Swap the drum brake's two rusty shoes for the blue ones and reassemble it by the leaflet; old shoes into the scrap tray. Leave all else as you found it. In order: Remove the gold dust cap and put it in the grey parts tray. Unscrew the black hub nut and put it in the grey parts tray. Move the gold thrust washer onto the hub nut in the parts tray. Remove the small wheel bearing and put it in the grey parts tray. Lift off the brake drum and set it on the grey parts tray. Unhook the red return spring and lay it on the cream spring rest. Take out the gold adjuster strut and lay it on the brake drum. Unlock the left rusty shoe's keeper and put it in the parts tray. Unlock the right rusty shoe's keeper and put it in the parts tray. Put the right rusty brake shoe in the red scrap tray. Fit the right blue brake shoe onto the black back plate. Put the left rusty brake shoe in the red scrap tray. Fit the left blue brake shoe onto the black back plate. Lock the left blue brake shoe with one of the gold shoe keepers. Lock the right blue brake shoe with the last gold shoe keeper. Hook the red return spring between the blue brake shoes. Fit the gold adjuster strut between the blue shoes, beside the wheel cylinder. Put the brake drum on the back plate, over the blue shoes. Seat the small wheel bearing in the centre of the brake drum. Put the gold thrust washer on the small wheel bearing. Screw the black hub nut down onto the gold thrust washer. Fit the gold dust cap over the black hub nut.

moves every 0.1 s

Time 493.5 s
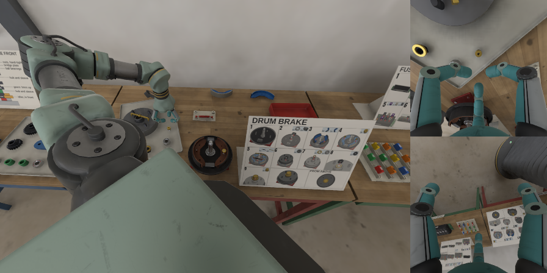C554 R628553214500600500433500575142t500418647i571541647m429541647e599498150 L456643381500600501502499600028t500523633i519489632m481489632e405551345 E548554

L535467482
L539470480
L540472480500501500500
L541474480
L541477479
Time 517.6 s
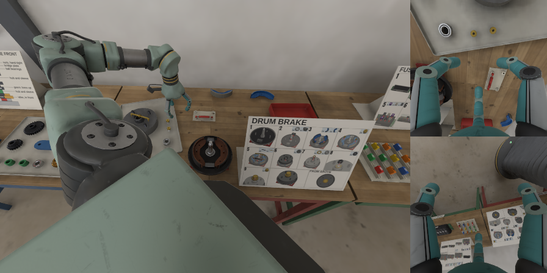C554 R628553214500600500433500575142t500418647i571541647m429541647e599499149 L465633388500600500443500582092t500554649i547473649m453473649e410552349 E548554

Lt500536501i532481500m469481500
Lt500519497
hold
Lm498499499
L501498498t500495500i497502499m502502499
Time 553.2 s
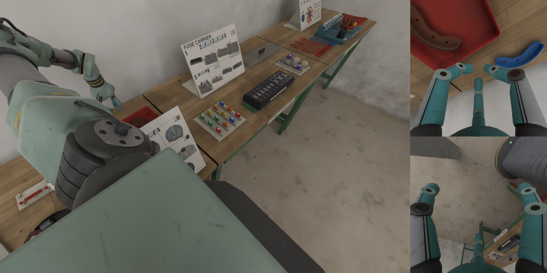C554 R629553214500600500433500575142t500418647i571541647m429541647e599498150 L387637395498600510428505431023t500520647i517490646m483490646e394537332 E548554

L453495501501483500500
L454497502501483500500
L453498502501483501500
L453498503501483501500
L454498503501483501500
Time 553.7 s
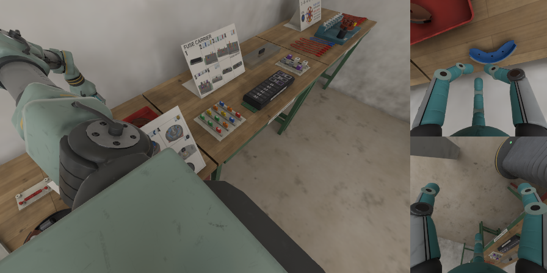C554 R629553214500600500433500575142t500418647i571541647m429541647e599498150 L366636396495599510448506415023t500520647i517490646m483490646e395543333 E548554

L462498502501483501500
L472498501501484501500
L484498501501489501500
hold
L498498499
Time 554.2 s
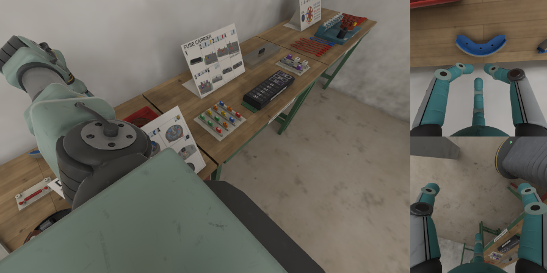C554 R629553214500600500433500575142t500418647i571541647m429541647e599498150 L357636397493599510464507407023t500520647i517490646m483490646e399550338 E548554

hold
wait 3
R500501498 L500500499
R500508498e501508501 L500507499e500509500
R500517498e501517501 L500516499e500518500
R500526498e501525501 L500525498e501527501
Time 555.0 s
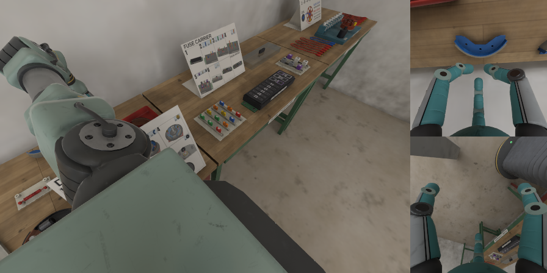C554 R629554214500600500433500575142t500418647i571541647m429541647e600499149 L357637397493599510464507407023t500520647i517490646m483490646e399550338 E548554

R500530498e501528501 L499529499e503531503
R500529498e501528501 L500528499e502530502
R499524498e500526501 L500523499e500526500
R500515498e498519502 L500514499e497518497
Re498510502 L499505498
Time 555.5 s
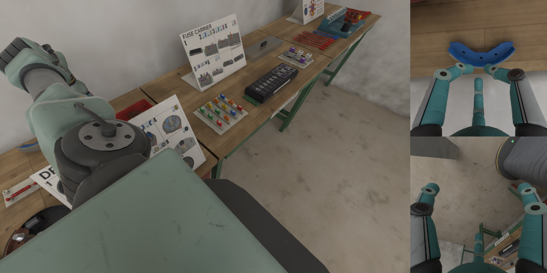C554 R629554214500600500433500575142t500418647i571541647m429541647e600499149 L357637397492599510464506407023t500520647i517490646m483490646e399550338 E548554

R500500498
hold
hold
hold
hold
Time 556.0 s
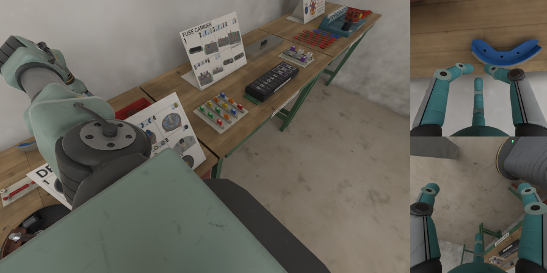C554 R629552214500600500433500575142t500418647i571541647m429541647e599498150 L357636397493599510464506407023t500520647i517490646m483490646e398550338 E548554

hold
hold
L495499495t500504499i504498500m497498500
L490499490t500507499i506496500m494497500
L484499484t500506500m495497500
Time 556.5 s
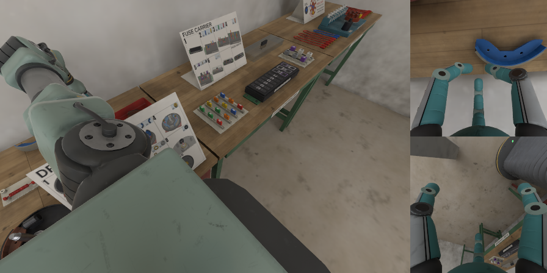C554 R629553214500600500433500575142t500418647i571541647m429541647e599498150 L355636396493599510464506407030t500523646i519489646m480489646e398550338 E548554

L480499480501500501500
L478501478
L478503479
Re501500500 L482504484e491512489
L487506489e491516486
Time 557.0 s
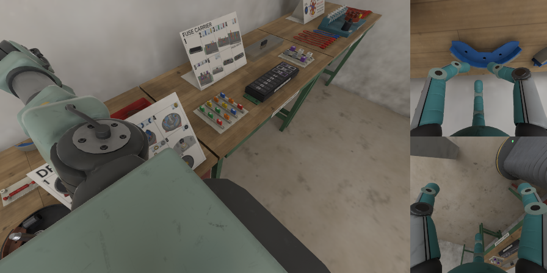C554 R629553214500600500433500575142t500418647i571541647m429541647e599498150 L347637388492599511464507407037t500526647i523486646m477487646e394551334 E548554

Re501499501 L493505493500499501500e492513488
L497504496
hold
L501499498500500500500
hold
